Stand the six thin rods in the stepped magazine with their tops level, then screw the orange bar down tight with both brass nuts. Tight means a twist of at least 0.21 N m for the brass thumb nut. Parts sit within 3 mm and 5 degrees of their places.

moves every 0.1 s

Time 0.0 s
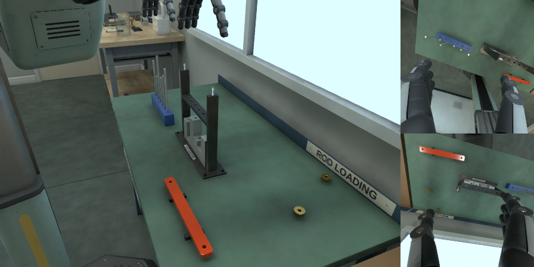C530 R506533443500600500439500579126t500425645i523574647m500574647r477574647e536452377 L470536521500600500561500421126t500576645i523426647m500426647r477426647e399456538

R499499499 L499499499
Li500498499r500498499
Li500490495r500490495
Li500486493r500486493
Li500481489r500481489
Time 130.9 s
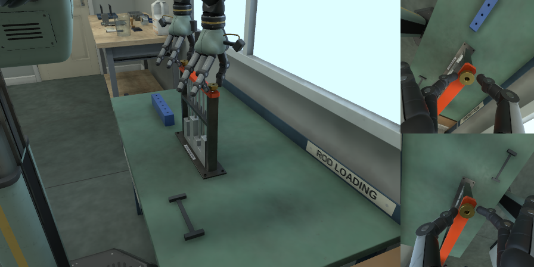C530 R512569435500600500442500418035t500473645i523603629m500526646r477602629e512452374 L490569494500600500552500585035t500527645i523398630m500474647r477399631e442472543

R499499499500441500500e498498502 L499499498500441500500r500498498
R500500498500441500500 L500499498500441500500i500499499e501502501
R500500499500442500500e502502501 L500499499500441500500
R500499500500442500500 L499499500500442500500e501498499
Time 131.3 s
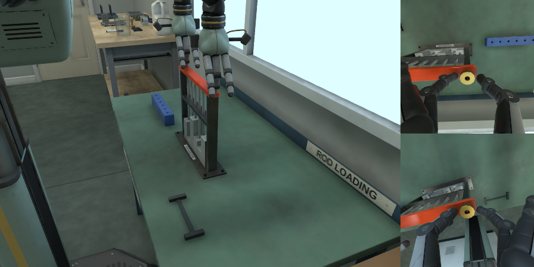C530 R512569435500600500527500404035t500473645i523603629m500526646r477602629e511451375 L490569494500600500467500594035t500527645i523397629m500474647r477399631e442471542

R500500499500443500500e502504499 L499499500500443500500e501495498
R499499499500442500500 L499499499500442500500
R499499499500442500500e502503500 L500499499500441500500e501504501
R499499500500441500500 L500499499500441499500
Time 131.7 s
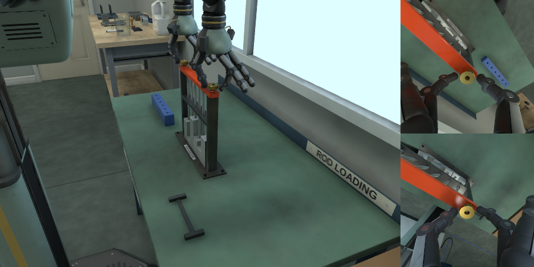C530 R512569436500600500591500458035t500473645i523603629m500526646r477602629e511451375 L490569494500600500407500536035t500527645i523397629m500474647r477399631e442471542

R499499500500442500500 L499499499500441499500
R499499500500446500500 L498500499500445500500e501505501
R499499499500466500500 L499499499500466500500
L500499499500488500500
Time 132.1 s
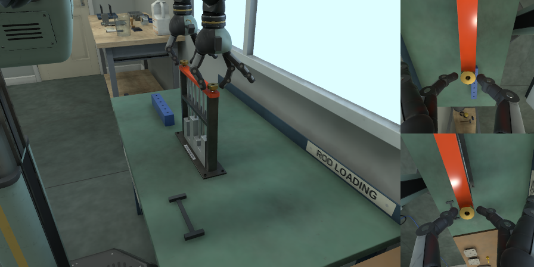C530 R512569436500600500598500520035t500473645i523603629m500526646r477602629e509448377 L490569494500600500404500473035t500527645i523397629m500474647r477399631e442473543

L499499498
R499499498500500500500 L499499498
hold
R499499499t500503499m500499500 Lt500499500m500502500r500498498
R499499499500503500500t500506499m500496500 L499499499500502500500t500496500m500505500
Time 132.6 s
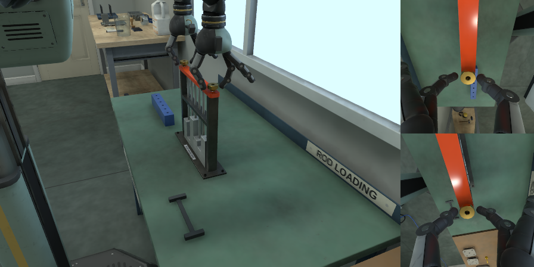C530 R512569436500600500598500520035t500473645i523603629m500526646r477602629e509448377 L490569494500600500404500473035t500527645i523397629m500475647r477399631e442473543

R499500499500505500500t500506500 L499499499500505500500m500505500
R499500499500505500500m500496500 L499499499500506500500t500496500m500505500
R500499499501505500500t500499500m500496500 L499499498500505500500t500496500m500504500
R500499499501505500500t500505498i500499501m500494498 L499499498500505500500t500495498i500501501m500509497r500498498
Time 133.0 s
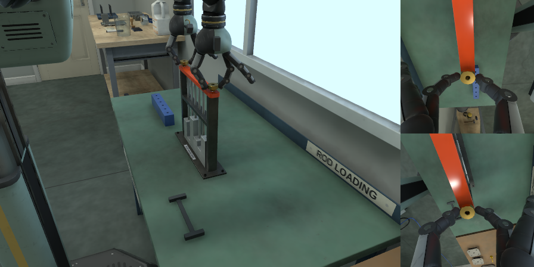C530 R512569436500600500599500513027t500477645i523603629m500522647r477602629e509448377 L490569494500600500402500480027t500524645i523397629m500479647r477400632e442473543

R499500498500509500500t500516494i500495504m500478491r500497503 L499499499500509500500t500485494i500505505m500525489r500501500
R499500498500527500500t500526489i500494505m500466483r500494505 L499500499500527500500t500476489i500506505m500537479r500504503
R499499499500547500500t500527487i500494505m500463480r500494505 L499499498500547500500i500506505m500535481r500505504e502496498
R499499499500556500500t500527488i500494505r500494505 L499498498501556500500t500477490i500506505m500535481r500504503
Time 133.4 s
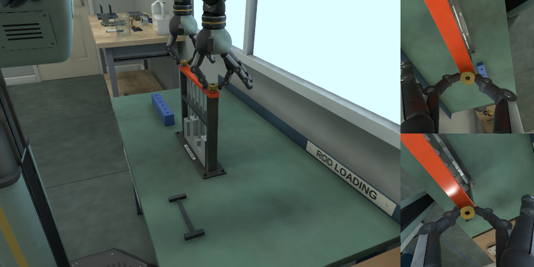C530 R512570436500600500599500484023t500479644i523598633m500520645r477598633e511451375 L490569494500600500400500509022t500522644i523402633m500481646r477406636e442472543

R499499498500558500500t500525489i500494505m500465482r500494505 L499498498501558500500t500477490i500506505r500503502e503493496
R499499498500557500500t500524489i500493505r500493505 L498498498500558500500i500507505m500536481r500502501
R499499498500558500500i500493504m500466483r500493504 L498499499500558500500r500501500e500492497
R498499498500558500500t500523490i500496503r500494504 L498499499500558500500
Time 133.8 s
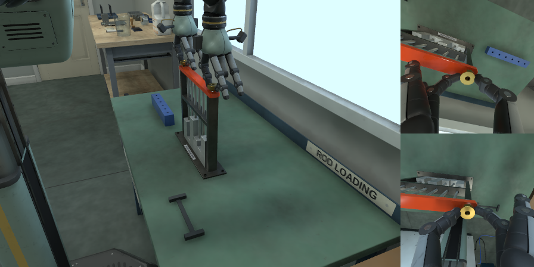C530 R512570435500600500542500409023t500480644i523589640m500520645r477589639e515457372 L490569494500600500452500588022t500521644i523410639m500481646r477414642e442469542

R498499498500558500500i500495503m500467483r500493504e506511497 L498498499500559500500i500503502
R498499499500557500500i500495503m500467484r500493504 L498499499500558500500
R497499499500557500500i500498501r500496502 L498499499501558500500e503492495
R497499499500557500500i500498501r500497501 L498498499501558500500
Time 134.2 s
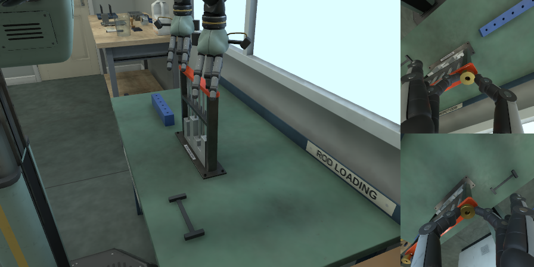C530 R512570435500600500458500409023t500480644i523585642m500520646r477582643e518462370 L490569494500600499537500593022t500521644i523413641m500481646r477416643e442466541

R497499499500558500500 L498498500501558500500t500478491m500535482
R497499500500558500500i500498501r500497501e505510499 L498499500500558500500e502492496
R497499500500558500500m500468484r500497501 L498499500500558500500
R497499500500557500500 L498499500500557499500
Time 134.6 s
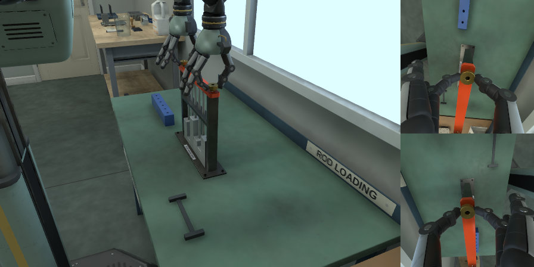C530 R512570435500600500403500475023t500480644i523583643m500520646r477579644e520467368 L490569494500600500595500531022t500522644i523413641m500481646r477416643e442463539

R497499501500557500500e504511499 L499499500500557499500e500504501
R498499501500557500500t500522490i500498501 L499499500500558500500
R498499501500557500500e500500501 L499499500500558500500
R498499501501557500500e499497502 L500499500500558499500e501499498
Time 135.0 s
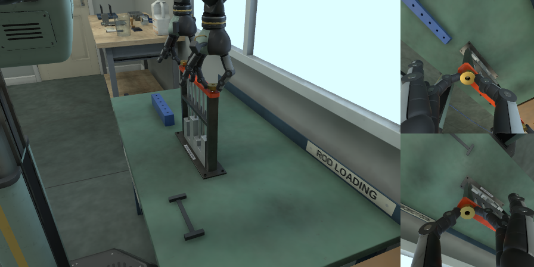C530 R512570435500600500418500558023t500480644i523582644m500520645r477578645e521470368 L490570494499600500585500447022t500521644i523413641m500481646r477416643e442463539

R498499501501556499500 L500499500500557499500e501505502
R499499501500557500500e500501502 L500499500500557500500
R499500501500557500500e499498503 L500499500500558500500
R500499501500557500500 L500499500500558499500e501500499
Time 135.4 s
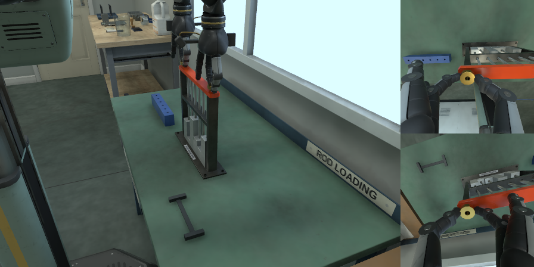C530 R512570435500600500490500600023t500479644i523581644m500520645r477578645e521469368 L490570494499600500514500401022t500522644i523413641m500481646r477416643e442463539

R500499501501558500500e500499501 L500499500500558499500e501506502
R500500501501557500500e499498501 L501499499500558500500
R500499500500553500500 L500499499500554500500t500478491m500534483
R500499500500533500500 L500499499500533500500
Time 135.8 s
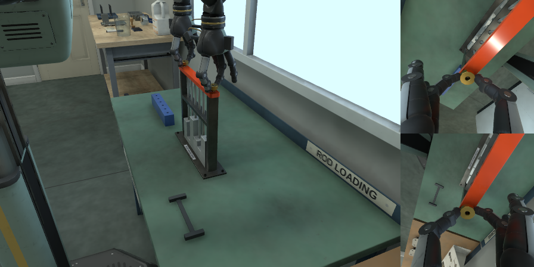C530 R512570436500600500567500574023t500479644i523581644m500520645r477578645e521470368 L490570494500600500435500424022t500522644i523413641m500481646r477416643e442463539

R500499500500513500500 L500499499500512500500m500533483
hold
hold
R500499500500497499500t500518493m500474489 L500499499500498500500t500483494m500526489r500496498
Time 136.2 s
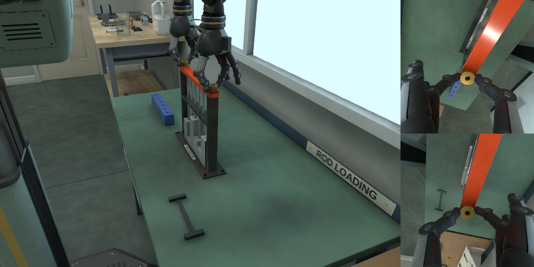C530 R512570436500600500576500565023t500479644i523581644m500520645r477578645e521471368 L490570494500600500427500432022t500522644i523413641m500482646r477416643e442463539

R501499500500495499500t500506498m500491497 L500499499500496500500t500494498m500509497r500499499
R501499500500494500500t500499500m500500501 L500499499500494500500t500501500m500500501r500501500
R500499499500490500500m500501500 L500500499500490500500m500499500
R500499499500472500500m500501500e498493501 L499500499500472500500r500503502
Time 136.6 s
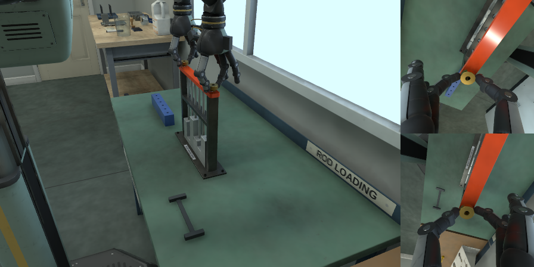C530 R512570436500600500571500571026t500477645i523581644m500520646r477578645e521471368 L490569494500600500432500427026t500524644i523413641m500480647r477416643e442463539

R500499499500453500500t500500499m500501499 L499499499500452500500t500500499m500500499r500501501
R499499499500443500500t500498500m500503500e496488502 L499499499500443500500t500503500i500497498m500496500r500499500
R499499499500442500500t500499499m500503500 L498499499500442500500t500503500m500496500r500497498
R499499499500441500500m500502500 L498498499500441500500t500503500r500496497e501504501
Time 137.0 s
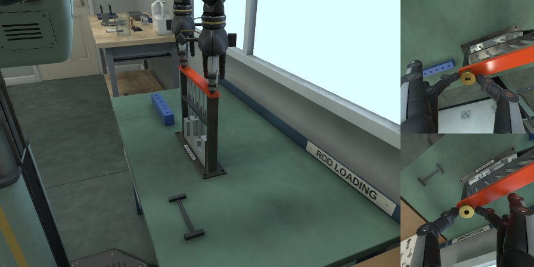C530 R512570436500600500499500600031t500475644i523581644m500523646r477578645e520466369 L490569494500600500506500400031t500526644i523411640m500477646r477415643e442467541

R499498499500441500500 L498498499500442500500t500501500i500494496r500492495
R498498498500441500500e494487504 L499499498500442500500i500492494m500499500
R498499498500442500500 L498499499500442500500t500500501i500493494m500499500r500486490
R499499499500442500500 L499499499500441500500i500493494r500491493
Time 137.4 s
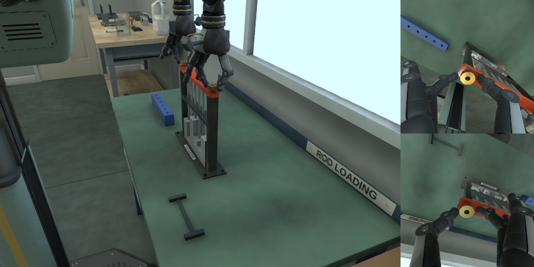C530 R512569435500600500422500562032t500475644i523581644m500524646r477578645e517461370 L490569494500600500581500441035t500527644i523405636m500475646r477409639e441469542

R499499499500442500500t500499500i500508495m500501500r500509495e494488506 L499499499500441500500i500492493e502505501
R499500499500442500500t500499501i500512493r500512494 L499500499500441500500r500496497
R499499499500443500500t500498501i500512492r500515492 L499499499500442500500r500495496
R499499499500443500500i500510492m500501501r500513491e492489506 L499499498500443500500i500497498r500490492e503498497
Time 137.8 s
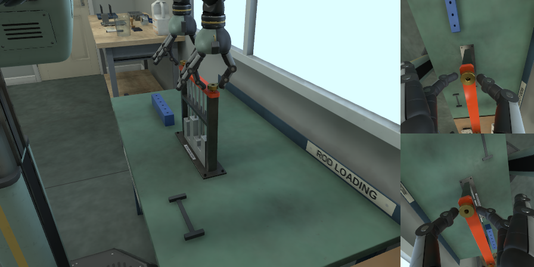C530 R512569435500600500402500481034t500474644i523593637m500525646r477590639e515456372 L490569494500600499597500524035t500527645i523401632m500474646r477405635e441472543

R500499499500441500500i500504497r500511492 L500499498500442500500i500497498e503492495
R500499498500442500500i500505496r500508494 L500499498500442500500i500497497
R499499498500442500500i500505496r500505496e497495503 L500499499500441500500
R500500499501442500500r500502498e499499501 L499499499500441500500i500498498e502504500
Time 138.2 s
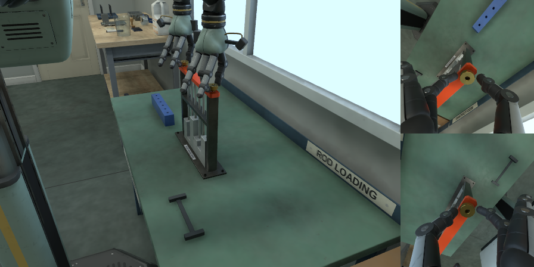C530 R512569435500600500453500412035t500473645i523596635m500526647r477602630e512451375 L490569494500600500543500590035t500527645i523400631m500474646r477399630e442471543

R500500498500442500500i500504497e499500501 L499499499500442500500i500497497e502494497
R500499498500442500500i500504497r500503497e501502500 L499499499500442500500
R499499499500442500500i500504497r500503497 L499499499500442500500
R499500499500441500500i500504496e502502500 L499499499500441500500e501505501
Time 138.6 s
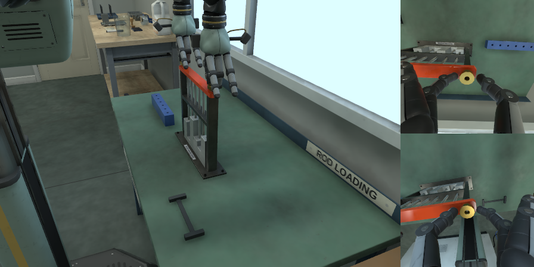C530 R513569435500600500538500407035t500473645i523599632m500526647r477600632e511450375 L490569494500600500457500591035t500527645i523400631m500474646r477399630e442471543

R499499500500442500500 L499499499500442500500e502501499
R499499500501442500500r500503498e501502500 L500499499500441500500e502495497
R499499500501443500500e501502500 L500499499500442500500
R499500499500442500500r500503497 L499499499500442500500e500504502
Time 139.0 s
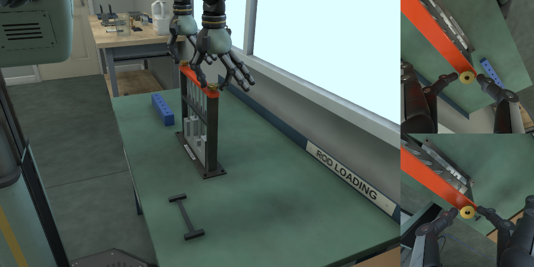C530 R512569436500600500595500468035t500473645i523602629m500526647r477601631e511451375 L490569494500600500403500526035t500527645i523400631m500474646r477399630e442470542

R499499499500445500500 L499500499500445499500
R499499499500465500500 L499500500500465499500
L499499500500488500500
hold
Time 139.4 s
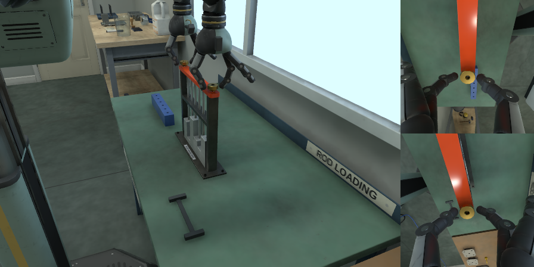C530 R512569436500600500598500521035t500473645i523602629m500526647r477602629e509448377 L490569494500600500404500473035t500527645i523400631m500474646r477399630e442472543

L499499498500500500500
R499499498 L499499498
Rt500501500m500498500 Lt500498500i500498498m500501500r500499499
R499499499500502499500t500504500m500495500 L499499498500503500500t500495500m500505500e502497498
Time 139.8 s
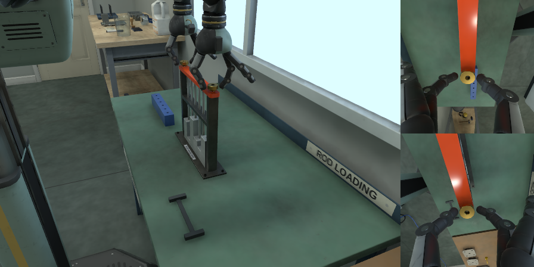C530 R512569436500600500598500520035t500473645i523602629m500525647r477602629e509448377 L490569494500600500404500473035t500527645i523400631m500475646r477399630e442472543

R500499499500504500500m500495500 L499499498500505500500t500495500e502495497
R499499499500505500500t500504500m500495500 L499499499500505500500t500495500m500505500e502498498
R499499499500506500500t500502500m500496500 L500499499500505500500t500499500m500501500
R499499499500506500500t500509497i500498502m500485495r500498502 L500499499500505500500t500489496i500499499m500516494r500500499
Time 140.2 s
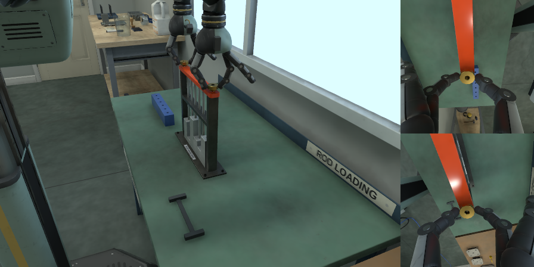C530 R512569436500600500599500513027t500476645i523602629m500521647r477602629e510448377 L490569494500600500402500480027t500523645i523401632m500478647r477399631e442471543

R500500498500509500500t500516494i500495504m500474488r500494505 L500499499500509500500t500479491i500502501m500530485r500503502
R499500498500527500500t500518493i500494505m500472487r500494505 L499499499500527500500t500474488i500505504m500535481r500506505
R499499498500546500500t500518493i500494505r500494505 L499499498501547499500t500476489i500505504m500533483r500505504
R499499498500555500500t500519493i500494505m500472487r500494505 L499499498501556499500t500475489i500504503m500534483r500504503e502493496
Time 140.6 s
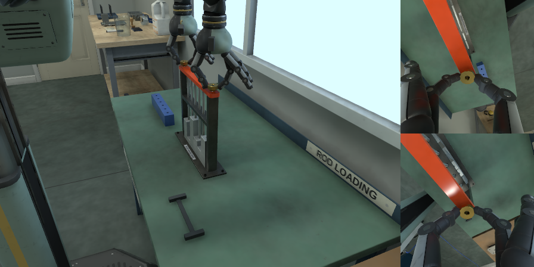C530 R513569436500600500596500473023t500478644i523597634m500519646r477597634e512451375 L490569494500600500402500521023t500521644i523407637m500481645r477406637e442471543

R499499498500557500500t500520492i500493505m500470485r500493505 L499499498500557500500i500503502m500535482r500504503
R498499498500558500500t500522491i500493504m500467483r500493505 L499498498500558501500
R498499498500558500500i500493504m500468484r500494504e507511495 L499499498500559500500e502493495
R498499499500557499500t500521492i500493504r500494504 L498499498500558500500i500502501r500502501
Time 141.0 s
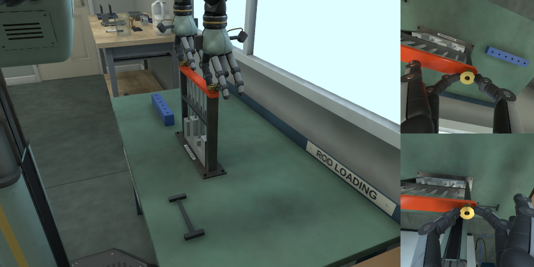C530 R513569435500600500542500409023t500479644i523588639m500519646r477589640e515456372 L490570494500600500453500588023t500521644i523410640m500481645r477410639e442468541

R497499499500557499500t500520492i500493504m500469485 L498498499501557500500
R497499499501558500500i500493504 L498499499501558500500i500503502m500534482e502493496
R497499500501558500500t500519492i500493503m500469485r500499500 L498499499500558500500i500504502r500503502
R497499500500557500500e505511499 L498498499500558500500e502492496
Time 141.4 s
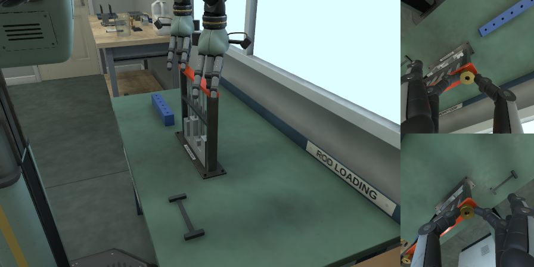C530 R513569435500600500458500409023t500479644i523580644m500519646r477585643e518462370 L490569494500600500537500593023t500521644i523414641m500481645r477412641e442465540

R497499501500558500500t500519493m500470486r500499500 L498499500500559500500
R497499501501558500500r500497501 L498499500500559500500t500476490i500503501m500534483r500501500e502500499
R498499501501557500500r500496502 L498498500500557500500i500504502r500499499
R498499502500557500500r500496502e504510499 L498498500500557500500i500504502r500500499
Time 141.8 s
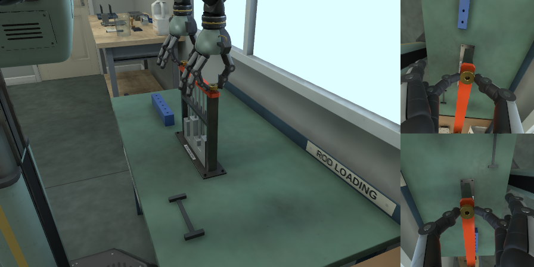C530 R512570435500600500404500473023t500479644i523577645m500519646r477582643e520467368 L490569494500600499595500531023t500521644i523418643m500481645r477415642e442463539

R499499502500558500500t500518493m500471487r500496502 L498498501501558499500i500504502r500503501
R499499502500559500500 L498498501501559499500r500504502e500504502
R500499502501558499500m500472487e500501501 L499499501500558500500t500477490m500533484r500506503
R500500502500557499500t500517493e499496502 L499499501500557500500
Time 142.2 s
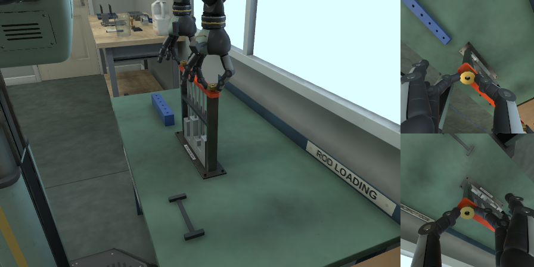C530 R512570435500600500418500557023t500479644i523577645m500519646r477578645e521470368 L490570494500600500585500447023t500522644i523422645m500481645r477418643e442463539

R500499502500558500500 L499498500500558500500m500531485
R501499501501557500500e500501501 L500499500500557500500t500478490r500502501e501505502
R502500501501558499500e499497501 L500499500500558500500t500478491m500530486
R501499501500558499500 L499499500500558499500e500501500
